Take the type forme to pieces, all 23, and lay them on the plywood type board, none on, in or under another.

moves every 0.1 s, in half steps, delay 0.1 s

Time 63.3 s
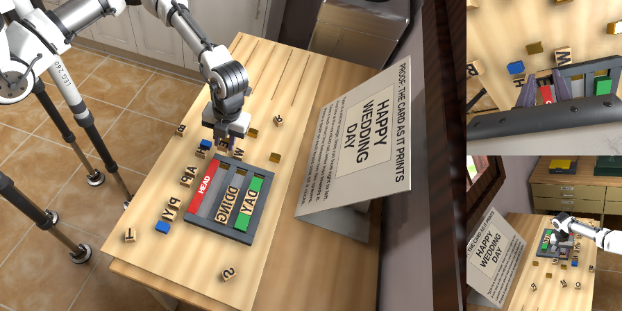C556 R504664373500600500594500467029e443590438

R498504507
hold
hold
R500526500
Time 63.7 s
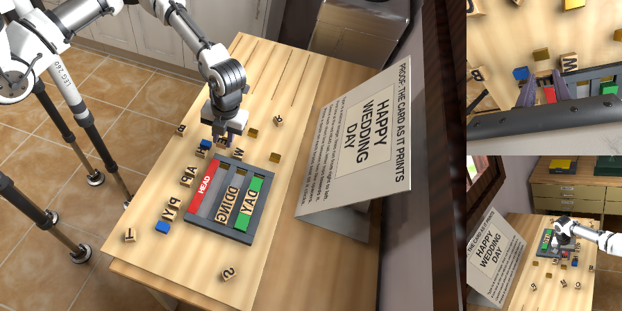C556 R504665374500600500594500466029e443591438

R500550500
R499552498
R500530500500500500515
R500512500499502498511
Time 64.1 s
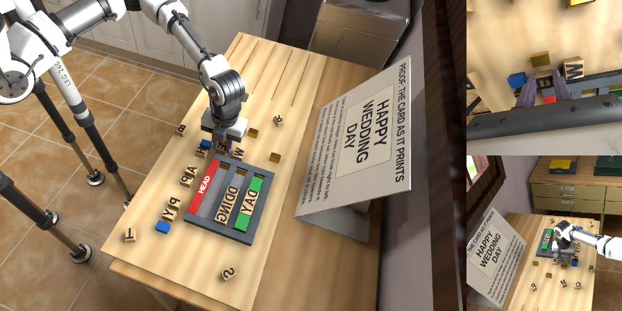C556 R504673374500600500594500467029e444595438

hold
R500500500500500500500
hold
R500500500
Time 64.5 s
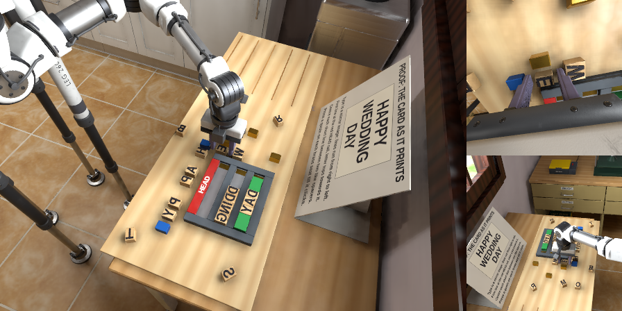C556 R504673374500600500594500466040e444596439

hold
hold
R500482500e497486500
R500466497e497476497
R505454481e507474487
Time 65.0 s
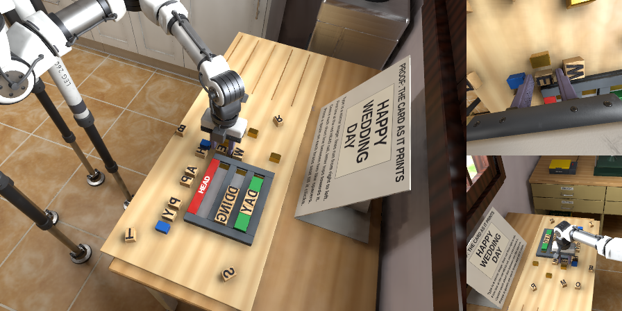C556 R504670374500600500594500466040e444593438

R509460457e521480475
R516472433e539488459
R517484419e548494448
R521494414e552502443
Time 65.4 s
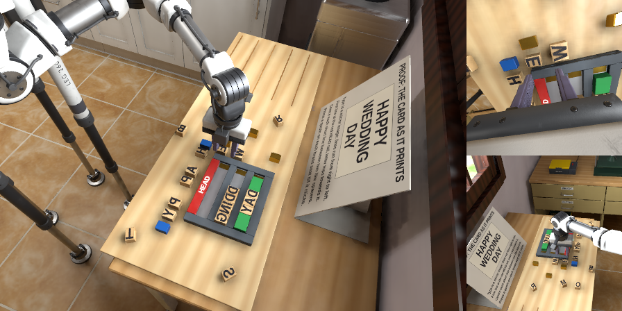C556 R506664364500600500594500466040e447591434

R521498411e551502439
R521500411
R519500415
R516504433
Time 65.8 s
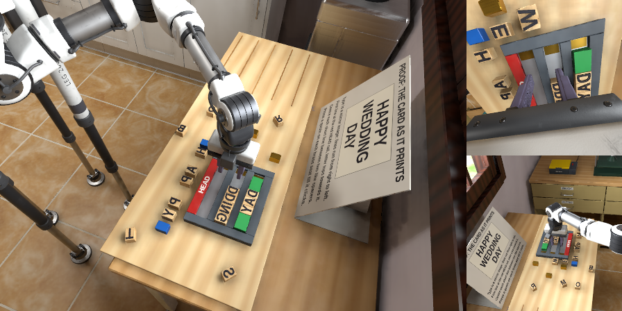C556 R510664346500600500594500466040e458591421

R509512457
R504522479
R502528493
R502526499
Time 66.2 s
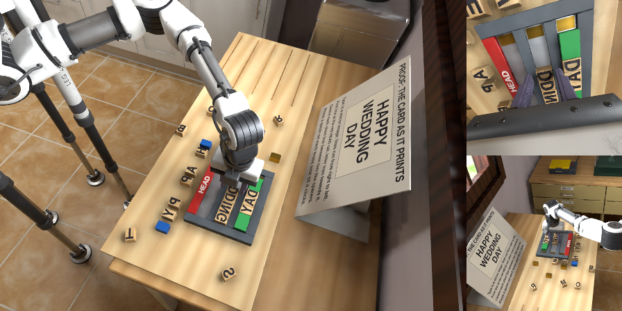C556 R512667338500600500594500466040e463595414

R500520500
hold
hold
R500500500
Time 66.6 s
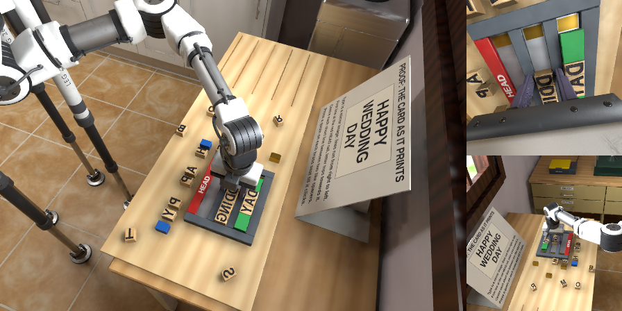C556 R512670338500600500594500466040e463596414

hold
hold
R500500500500500500482
hold
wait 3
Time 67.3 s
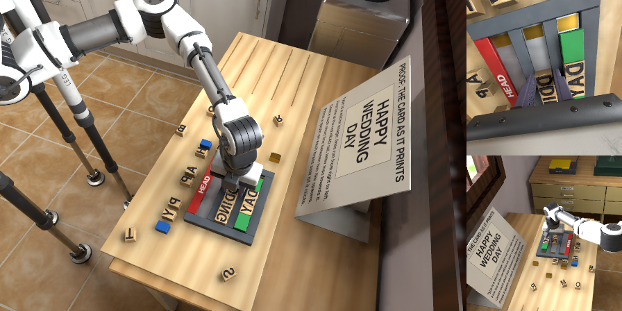C556 R512670338500600500594500466030e463596414

hold
R500494500e499488498
R500482500500500500490
R497470503
R492462506
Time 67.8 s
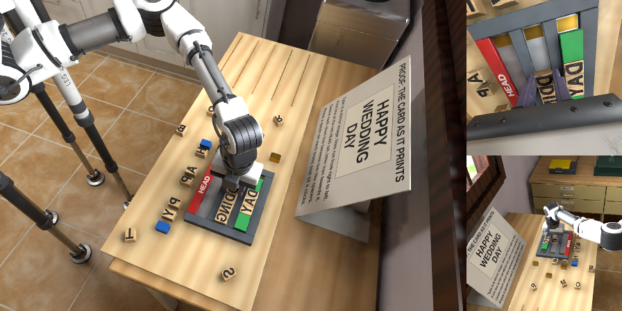C556 R512668338500600500594500466029e463594414

R477464519
R457476540
R441490558e455482562
R436496564e448480566
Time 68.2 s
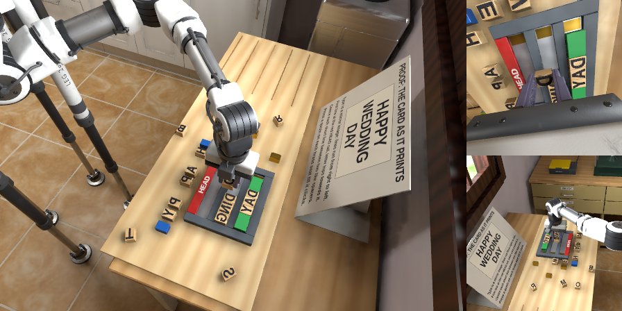C556 R506662344500600500594500466029e457590422

R435498566e442484568
R433500564e439488565
R438506560e443492556
R446516551
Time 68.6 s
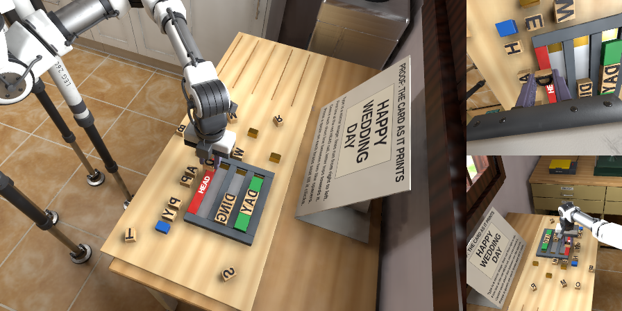C556 R495662355501600500594499466029e448587432

R462520536
hold
R497504505
hold
